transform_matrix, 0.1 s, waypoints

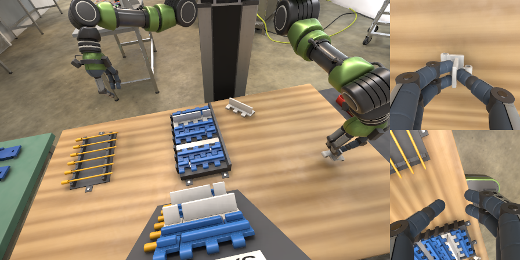R 328 -381 193, -9 -1 -100, -99 -13 9, 27, tips 0 -22 145, 12 21 146, -12 21 146. L 416 389 73, 2 -8 -100, -21 97 -9, 1, tips 0 9 145, 12 -10 146, -12 -8 147. Base. Camera 791 58 576, -61 -20 -77, -19 98 -10
right matrix: 0.127 -0.988 -0.089 0.328 -0.992 -0.126 -0.015 -0.381 0.003 0.090 -0.996 0.193; gripper: 0.027; thumb: 0.000 -0.022 0.145; index: 0.012 0.021 0.146; middle: -0.012 0.021 0.146
left matrix: -0.977 -0.214 0.018 0.416 -0.214 0.973 -0.083 0.389 0.000 -0.085 -0.996 0.073; gripper: 0.001; thumb: 0.000 0.009 0.145; index: 0.012 -0.010 0.146; middle: -0.012 -0.008 0.147
base: 0.000 0.000 0.000

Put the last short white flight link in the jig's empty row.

right matrix: 0.133 -0.987 -0.088 0.328 -0.991 -0.132 -0.014 -0.382 0.002 0.089 -0.996 0.193; gripper: 0.026; index: 0.012 0.022 0.147; middle: -0.012 0.022 0.147
left matrix: -0.997 -0.080 0.006 0.417 -0.080 0.993 -0.087 0.346 0.001 -0.087 -0.996 0.086; gripper: 0.000; thumb: 0.000 -0.004 0.139; index: 0.012 0.000 0.143; middle: -0.012 0.002 0.142
